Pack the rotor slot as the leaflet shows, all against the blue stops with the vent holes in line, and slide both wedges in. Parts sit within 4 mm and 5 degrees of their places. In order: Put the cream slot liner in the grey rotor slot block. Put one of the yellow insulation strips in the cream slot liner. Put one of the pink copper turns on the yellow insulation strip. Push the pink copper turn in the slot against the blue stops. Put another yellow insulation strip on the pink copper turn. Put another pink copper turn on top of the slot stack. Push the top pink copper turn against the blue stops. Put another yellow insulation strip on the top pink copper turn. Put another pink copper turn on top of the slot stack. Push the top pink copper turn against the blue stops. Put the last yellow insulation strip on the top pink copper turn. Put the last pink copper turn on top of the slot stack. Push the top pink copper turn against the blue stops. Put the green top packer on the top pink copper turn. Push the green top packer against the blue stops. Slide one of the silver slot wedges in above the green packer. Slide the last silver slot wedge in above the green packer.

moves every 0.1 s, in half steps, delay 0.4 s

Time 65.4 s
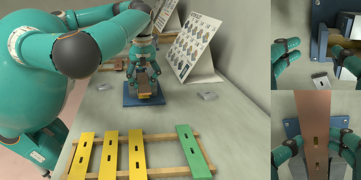C525 R501579426500599511400500497034t500474644i512525646m488525646e467531353 L498580479500600500504500400049t500534645i512468647m488468647e477528550

R499512499 L500516500
R500510497 L500512500
R500510497 L500512500
R500510500 L500512500
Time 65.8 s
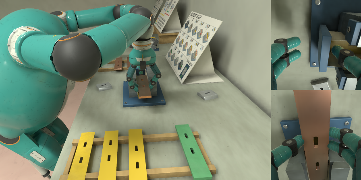C525 R501582426500599511400500497034t500474644i512525646m488525646e467532353 L498585479500600500504500400049t500534645i512468647m488468647e477531551

R500510500 L500510500
R500510500 L500508500
R500510500
R500510500 L499506501
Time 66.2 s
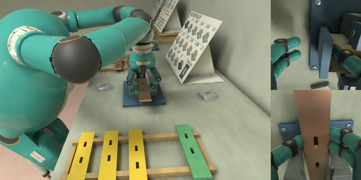C525 R501585426500599511400500497034t500474644i512525646m488525646e467533353 L498588479500600500504500400049t500534645i512468647m488468647e477533551

R500508500
R500506500
R500504500 Lt500501501
hold
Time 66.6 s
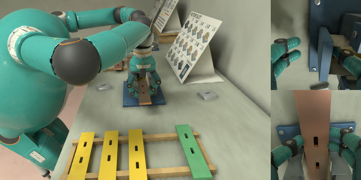C525 R501588426500599511400500497034t500474644i512525646m488525646e467534353 L499589478500600499504499400048t500533645i512468647m488468647e477534551

R500498500
hold
R500498500
Lt500501501
